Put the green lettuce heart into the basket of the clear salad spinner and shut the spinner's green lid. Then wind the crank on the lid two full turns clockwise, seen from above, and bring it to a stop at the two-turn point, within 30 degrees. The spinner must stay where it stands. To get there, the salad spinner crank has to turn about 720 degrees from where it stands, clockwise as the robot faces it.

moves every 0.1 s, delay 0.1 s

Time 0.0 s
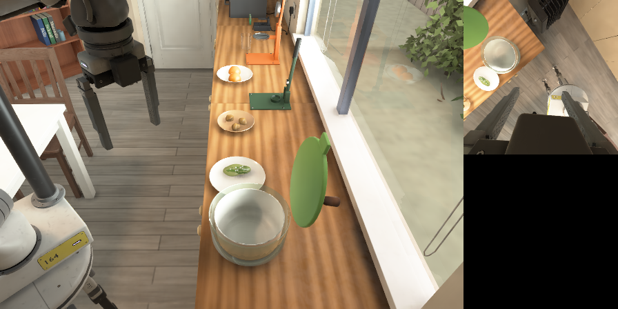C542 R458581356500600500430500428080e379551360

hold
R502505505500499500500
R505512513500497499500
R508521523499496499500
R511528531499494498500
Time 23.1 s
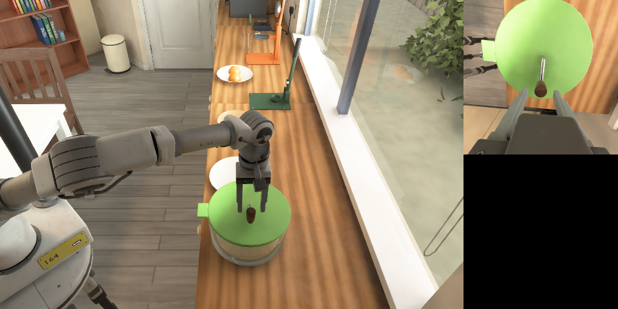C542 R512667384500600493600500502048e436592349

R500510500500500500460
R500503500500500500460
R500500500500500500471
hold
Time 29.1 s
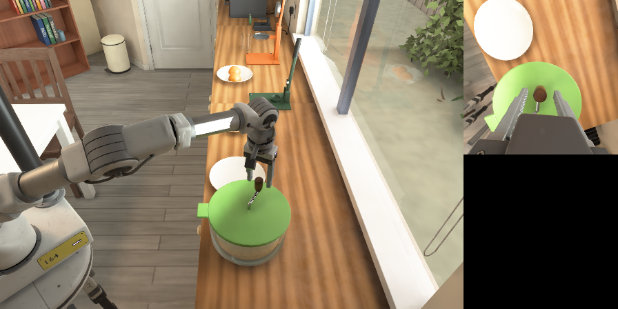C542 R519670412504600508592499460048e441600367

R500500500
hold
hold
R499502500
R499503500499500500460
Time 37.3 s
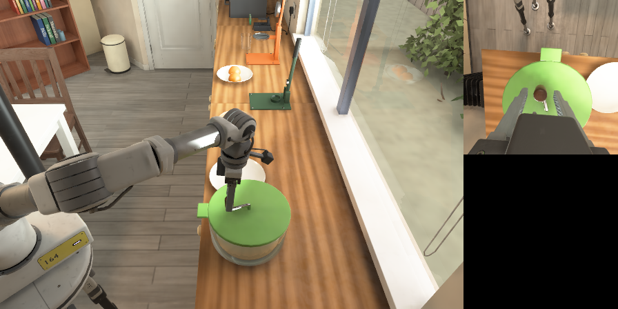C542 R497670394491600497501503600048e437596342

R500501500500500499500
R500502500501500498460
R500502500501500498460
R500501500500500499460
R500500500500500500466
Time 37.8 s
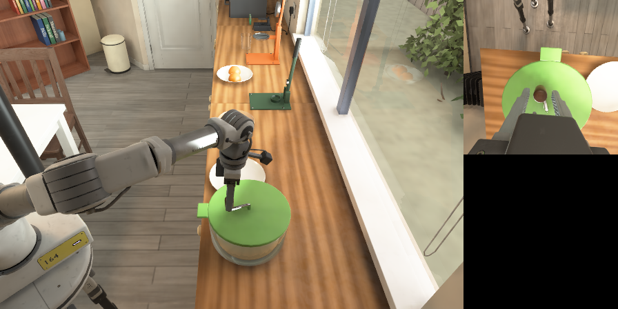C542 R497671394493600498501502600034e436595341

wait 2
R500501500
R500505500
R500509500500501500500
R499510503500506500500
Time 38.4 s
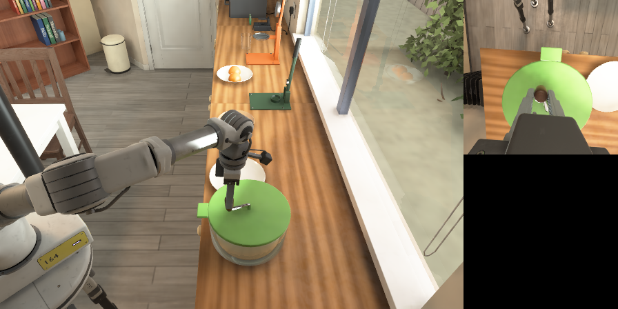C542 R497671394493600498502502600025e436595341

R499510506500513500500e502504501
R498510513500524500500e503503506
R499511519500536501500
R502511524500546501500
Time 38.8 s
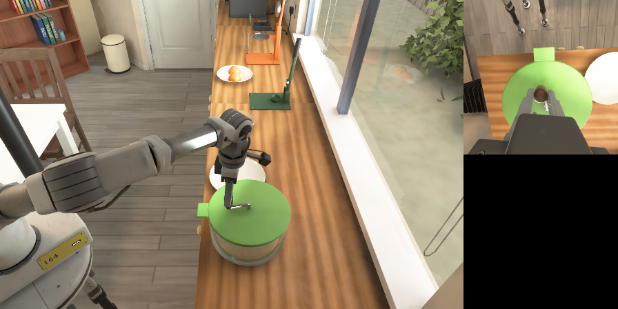C542 R496671396494600499514502599025e437595342

R507511526500551501500
R513512526500554500500
R518512524500555500500
R522512520500554501500e508510524
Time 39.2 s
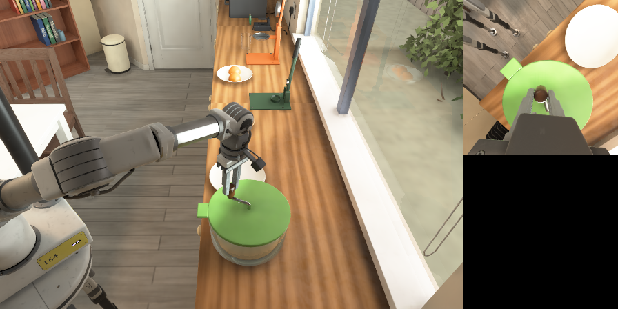C542 R498671407495600504579502561025e437593351

R526512516500554501500e509513523
R528513510500555501500e509514522
R530513505500556500500e508514522
R530513498499556500500e507515519
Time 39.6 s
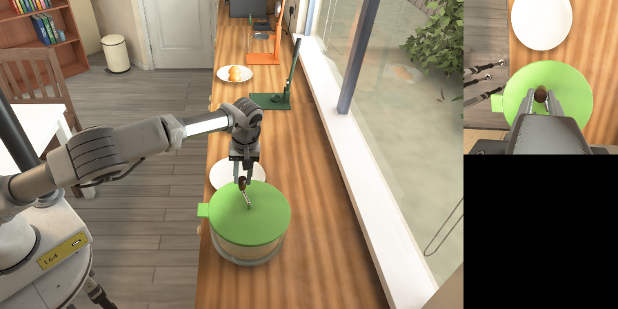C542 R508671414499600507599502487025e439596361

R529513493499555501500
R527514487500554501500
R525514482500554500500
R520514478500555501500
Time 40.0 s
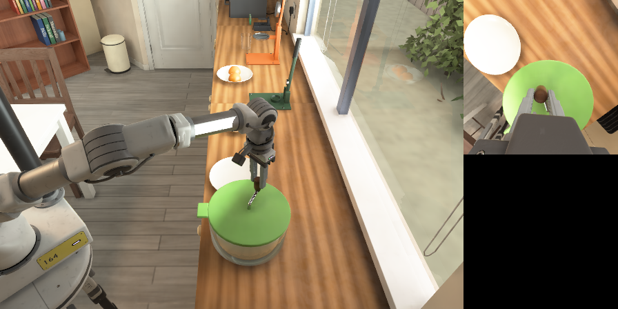C542 R519671412504600506559502419025e441601369

R516514474500555501500
R510515471500555501500
R505515469499555501500
R499515469499555502500
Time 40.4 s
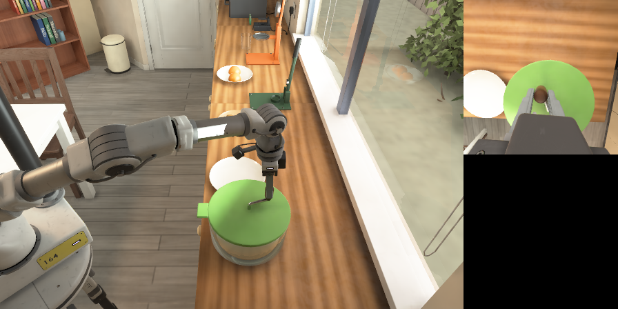C542 R526671403508600502484503401025e442602370

R493515470500555502500
R487515472500554501500e493484488
R481516474500555501500
R476516479500555502500
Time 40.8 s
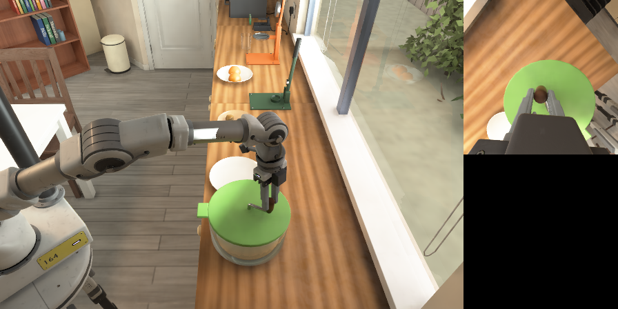C542 R525671393507600497425504435025e440597367

R473516484500554502500
R475516490499546502500
R478515495499537502500
R483515498499525502500
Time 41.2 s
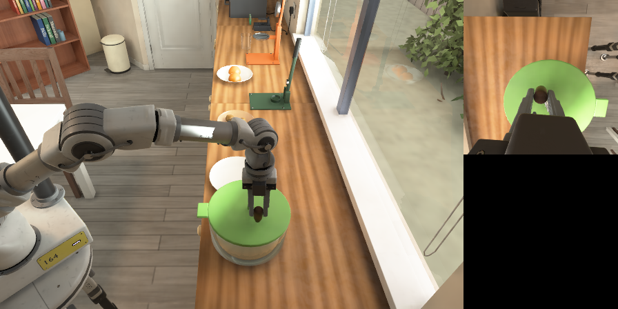C542 R516671384503600494401504513025e434588366

R489514500500515502500
R493511500
R495507501499502501500
R496506501499500501500
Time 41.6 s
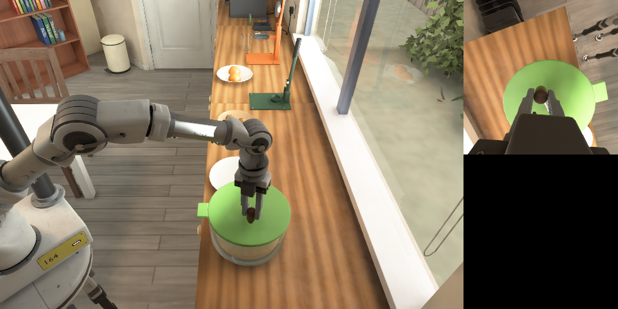C542 R512672384501600494407503538025e432585367

hold
hold
R497503501500499501518
R497501501500499501523
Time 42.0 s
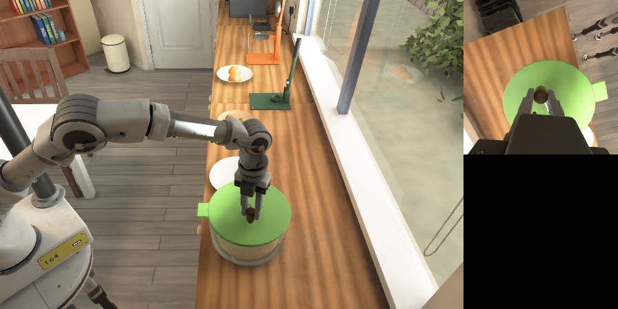C542 R511672384500600493408503539025e432585367

R500497500
R500498500
hold
R500499500499500500503
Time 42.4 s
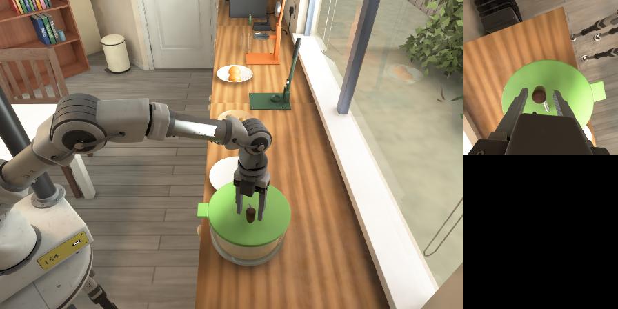C542 R511671384500600494408502538048e431585367

R500490500
R500480500500500500506
R498467499
R495458498500500500510
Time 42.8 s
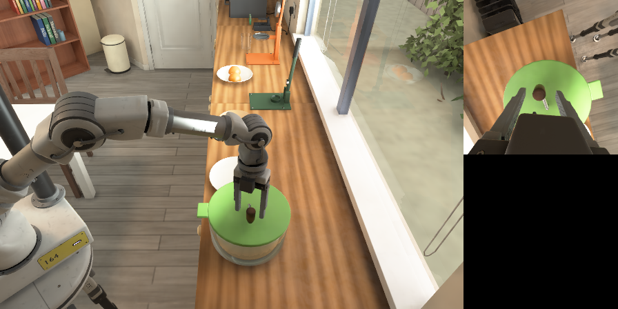C542 R511669384500600493408502538056e431584368

R485456497
R476459494500500500509e475473491
R470463492
R469467491500500501504
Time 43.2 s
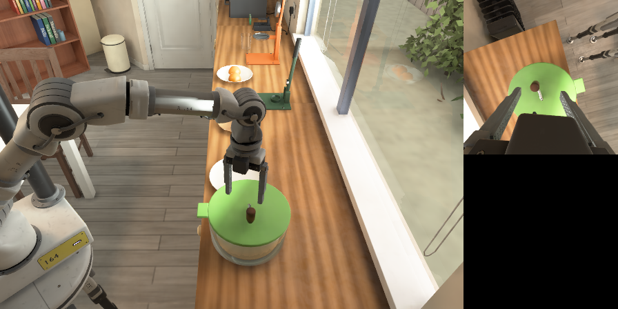C542 R505650383500600493408503538076e423575366

R475475494
R482482496
R491491498
hold
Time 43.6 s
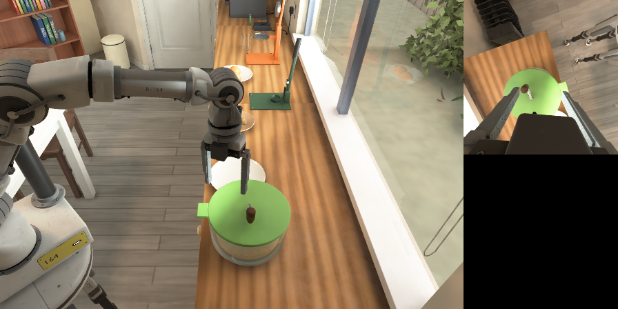C542 R495639380500600493408503538080e412566363

R500500500
hold
hold
hold
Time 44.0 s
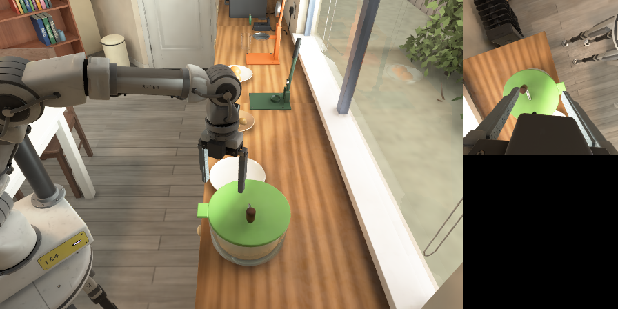C542 R494638380499600493408502538080e412565363

hold
hold
hold
hold
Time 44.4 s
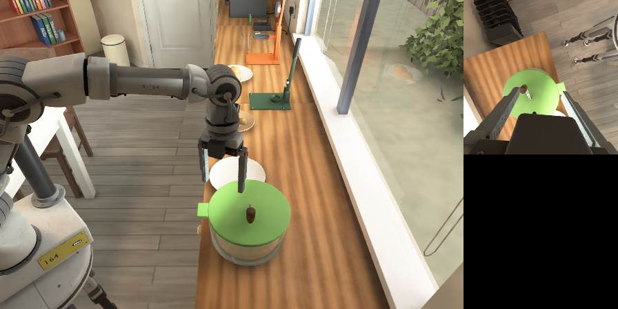C542 R494638380499600493408502538080e412566363

hold
hold
hold
hold
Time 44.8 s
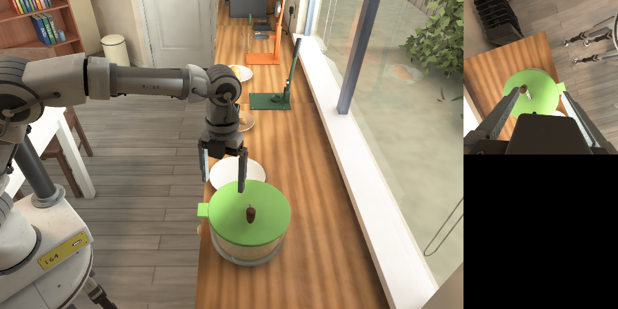C542 R494638380499600493408502538080e412566363

done
